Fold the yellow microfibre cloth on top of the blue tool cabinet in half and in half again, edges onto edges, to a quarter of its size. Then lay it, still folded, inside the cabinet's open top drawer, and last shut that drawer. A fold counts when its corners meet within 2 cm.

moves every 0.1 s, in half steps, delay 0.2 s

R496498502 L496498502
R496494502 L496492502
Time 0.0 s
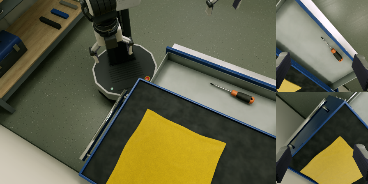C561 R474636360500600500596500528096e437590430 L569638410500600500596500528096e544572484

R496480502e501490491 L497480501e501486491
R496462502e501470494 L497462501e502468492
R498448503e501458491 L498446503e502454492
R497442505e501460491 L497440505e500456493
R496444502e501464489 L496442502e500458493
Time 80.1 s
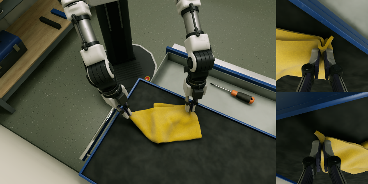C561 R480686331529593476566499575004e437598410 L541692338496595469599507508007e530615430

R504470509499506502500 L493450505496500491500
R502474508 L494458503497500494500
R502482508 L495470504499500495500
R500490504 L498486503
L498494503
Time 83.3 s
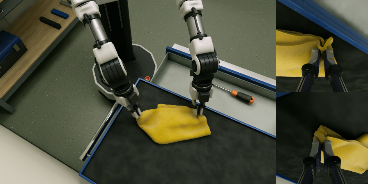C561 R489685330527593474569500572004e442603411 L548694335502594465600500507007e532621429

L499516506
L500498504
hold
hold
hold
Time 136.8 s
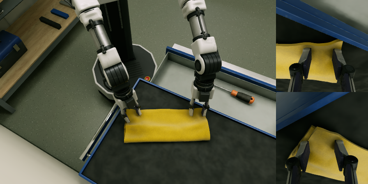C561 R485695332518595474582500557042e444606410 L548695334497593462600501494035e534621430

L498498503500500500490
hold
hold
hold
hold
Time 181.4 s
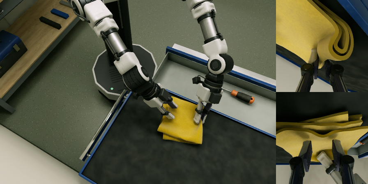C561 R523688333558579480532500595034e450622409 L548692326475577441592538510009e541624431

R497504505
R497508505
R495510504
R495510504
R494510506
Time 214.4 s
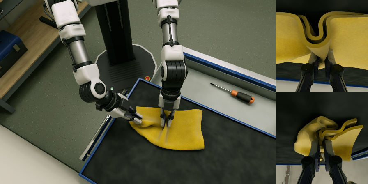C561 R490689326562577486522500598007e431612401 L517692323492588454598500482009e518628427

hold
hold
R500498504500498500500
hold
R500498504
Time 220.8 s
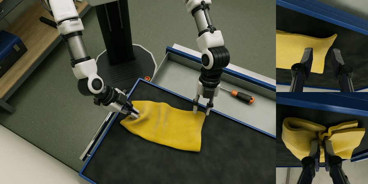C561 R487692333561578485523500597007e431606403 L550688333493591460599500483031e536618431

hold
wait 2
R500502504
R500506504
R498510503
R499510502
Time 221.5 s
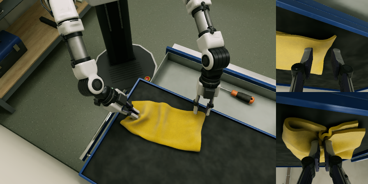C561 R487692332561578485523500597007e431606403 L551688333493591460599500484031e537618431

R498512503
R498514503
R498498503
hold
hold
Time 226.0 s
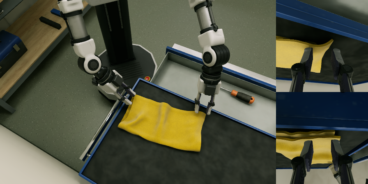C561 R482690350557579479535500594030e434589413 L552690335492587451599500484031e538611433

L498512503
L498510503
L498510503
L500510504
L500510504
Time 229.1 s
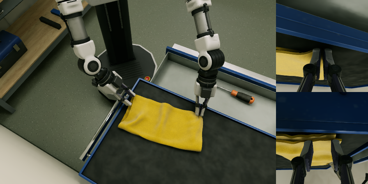C561 R481692349557579479535500594030e433590412 L550696335492586450599500484004e537614432

R499512502
R499512502
R499512502
R499510502
R499510502
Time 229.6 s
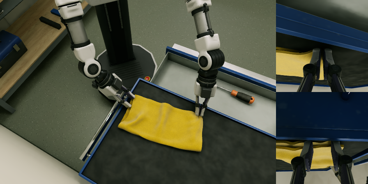C561 R481695349557579479535500594030e433593411 L550696335492586450599500484004e537614432

R499498502 L499498502
hold
R499500502
hold
hold
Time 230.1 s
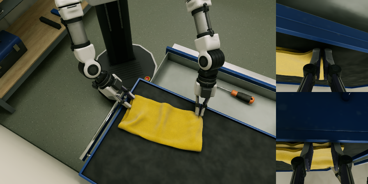C561 R481695349557579479535500594030e433593411 L550696335492586450599500484004e537614432

hold
L498488503
L498474503
L500456504
L502448504
L506442501500498500500
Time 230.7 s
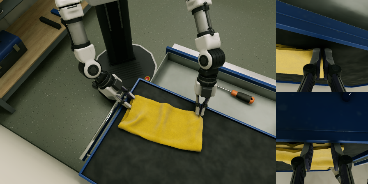C561 R481696349557579479535500594030e433593411 L550694335492586450599500484003e537612432

L506446501
L509444501500496500500
L509448501
L509458501500496500500
L506472501
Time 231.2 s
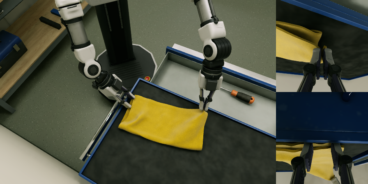C561 R481696349557579479535500594030e433593411 L552681335493586450599500485004e537606434

L501486503
hold
L498498503
hold
hold
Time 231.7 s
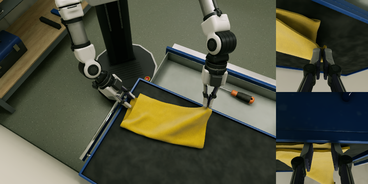C561 R481696349557579479535500594030e433593411 L553675334494586450599500487003e538603435

hold
hold
R496500495
R492500486 L497498505
R486500476500498500500 L492498507502496501500
R482500471500496500500 L488500509503494499500
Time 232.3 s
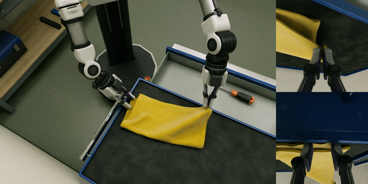C561 R481696348557579479535500594031e433593411 L553675335494586450599500487003e538604435

R481500468500492500500 L486500513503490499500
R482500467498490499500 L486500513503488499500
R484500468498490499500 L484502512504488500500
R484500468498492499500 L484502512504488500500
R484500468500492500500 L486502513504488500500
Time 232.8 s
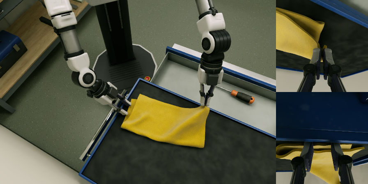C561 R477696340559579482529500596031e428598406 L551675336497587451600500494003e535601436

R482500467500492500500 L485500514504488500500
R482500467500492500500 L485502514504490500500
R481500468498494499500 L484502512504490500500
R483500469498492499500 L486502513504490500500
R486500469498492499500 L486500513503488499500
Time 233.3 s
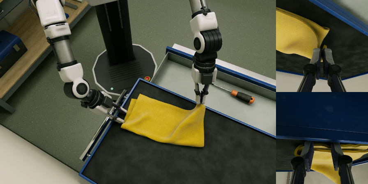C561 R473696331560579487522499598030e422605401 L547676339501589454600500504003e531598436

R489500475500494500500 L490500510503490499500
R491500483 L491500508
L497500505502498501500
hold
hold
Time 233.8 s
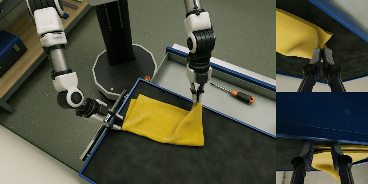C561 R470696325561579490517500599030e419612397 L545677341505590457599500511003e528597436

hold
R500484504
R503466506
R518456517498504499500
R535458532498508499504
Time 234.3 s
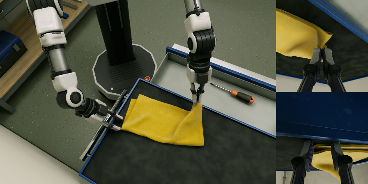C561 R470694325561579490517500598030e419612397 L545677340505590457599500511003e528597436

R549470544500512500500
R555480550500514500507 L500498504
R556490551500516500500
R555494550500516500500
R553500549500516500500
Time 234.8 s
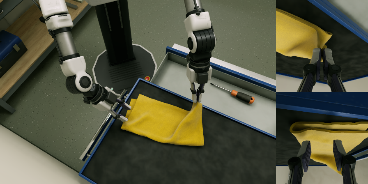C561 R480687333560579484526500597038e425600403 L545677341505590457599500511003e528597436

R549506544500514500500 L500498504
R530516529 L500498504
R513522514500502500503
R500518504
hold
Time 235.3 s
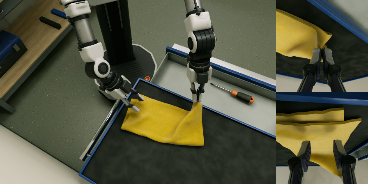C561 R490689342557579477536501593038e437595412 L545677341505590457599500511003e528597436

hold
hold
R500498504
hold
hold
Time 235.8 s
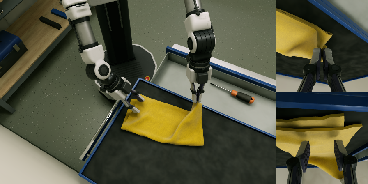C561 R490690342557579477536500593041e437596411 L545677341505590457599500511003e528597436

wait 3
R498502503
R498508503
R498512503
R498512503
R498512503
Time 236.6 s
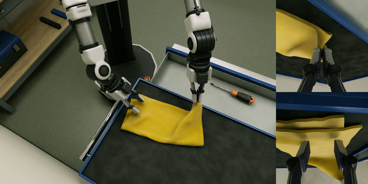C561 R490691342557579477536500593041e437597411 L545677341505590457599500511003e528597436

R498512503
R498510503
R499510502
R498498503
hold
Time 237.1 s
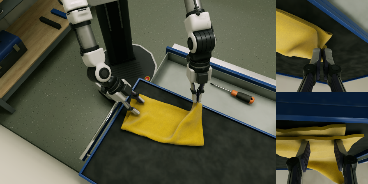C561 R490694342558579477536500593041e438599410 L545677341505590457599500511003e528597436

hold
hold
hold
R501500503
hold
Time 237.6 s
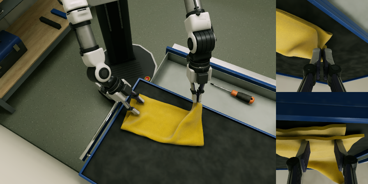C561 R490694342558579477536500593041e437598410 L545677341505590457599500511003e528597436

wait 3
R498502496500498500500
R494502487500496500500 L497500505500498500500
R491502476500494500500 L497500505500496500500
R486502471500492500500 L495500504502494501500
R486502469500490500500 L497500505
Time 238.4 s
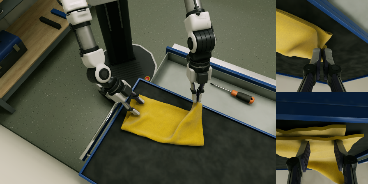C561 R490694341558579478535500594041e437600409 L545677341505590457599500511003e528597436

R487502470500490500500 L496500507503496499500
R488502468498492499500 L496500507501496498500
R488502468499492497500 L496500507500494500500
R487500467499490497500 L496500507500494500500
R486502469500490500500 L497500505502496501500
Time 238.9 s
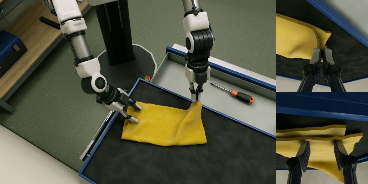C561 R488694333559579483528500596041e432606404 L544677342506591459599500515003e527596436

R487502470500492500500 L495500504502496501500
R487502470500492500500 L497500505502496501500
R487502470498492499500 L496500507500496500500
R487502470498492499500 L496500507500496500500
R489502475500494500500 L497500505500496500500
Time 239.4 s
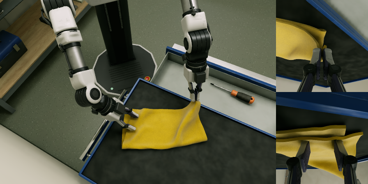C561 R485694325561578488520499598041e428617399 L543678343508591459598500519003e526596437

R490502485500496500500 L498500503503496499500
hold
hold
hold
hold
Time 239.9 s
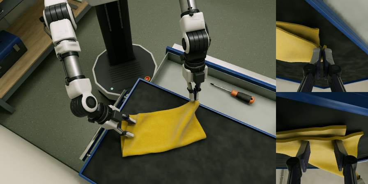C561 R483694319562578491515500599041e426628396 L543678343509592461598500522003e525596436

hold
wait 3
R498482503
R497462505500502500496
R494452510503520506500 L501498503
R492456518506542513496
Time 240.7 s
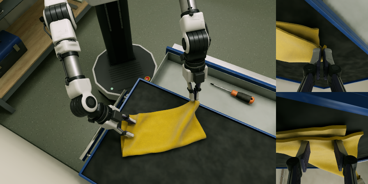C561 R483694319562578491515500599041e426627396 L543678343509592461598500522003e525596436

R489466524508560518500
R488476525510568522500
R491488525512570523500
R496496523513572521500
R504508525513572517500
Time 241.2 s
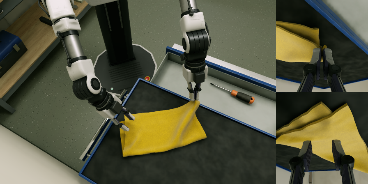C561 R481685322547584475549498587034e430605403 L543678343509592461598500522003e525596437

R512516528515572511497
R517524531516574509500
R516526528516570509500
R514522524512558507500
R509514517509540505500
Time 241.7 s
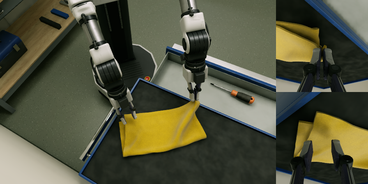C561 R482688328518593467590498543031e442602411 L543678343509592461598500522003e525596436

R503506511503520502500
R499502506502508501500
hold
hold
hold
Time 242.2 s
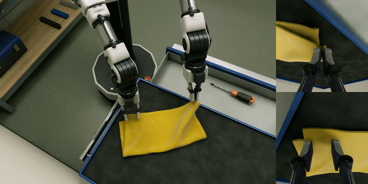C561 R484691331504595469599500513031e447607412 L543678343509592461598500522003e525596436

R497500505
R494502506497498501500
R492504507496498500500
R489506507494498499500
R489506507
R491506508496498500500
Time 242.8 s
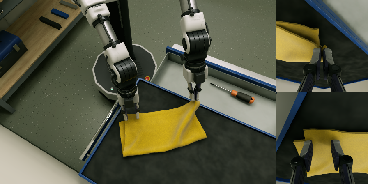C561 R484692331504595468599501514031e447606412 L543678343509592461598500522003e525596436

R491506508496498500500
R492506507
R494508506498500499500
R495510504
R498510503
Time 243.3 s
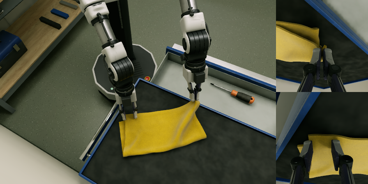C561 R482694332505593465599500515031e447603413 L543678343509592461598500522003e525596436

R499510502
R499512502
R499498502
hold
hold
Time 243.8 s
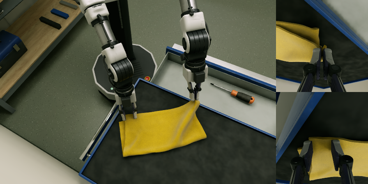C561 R481695332505593464599500515032e447604413 L543678343509591461598500522003e525596436

hold
hold
R498500503
R498500503500500500490
R501500503
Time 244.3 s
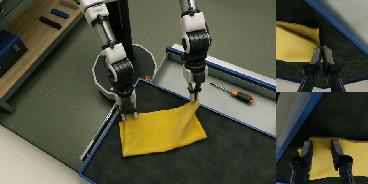C561 R482695332505593465599500515031e447604413 L543678343509592461598500522003e525596436

R504502505500500500490
R507502504500500500490
R507504504500500500491
R507504504500500500494
R507504504
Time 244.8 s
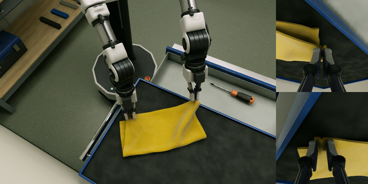C561 R482695333505593465599500515012e448605413 L543678343509592461598500522003e525596436

R505504503
hold
hold
R501492503500500500490
R501480503
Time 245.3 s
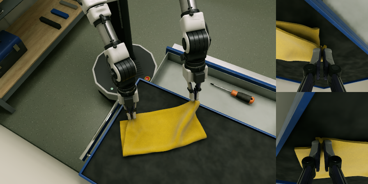C561 R484695333505593465599500515005e448605413 L543678343509592461598500522003e525596436

R501464503
R498452503
R498446503
R498446503
R498458503
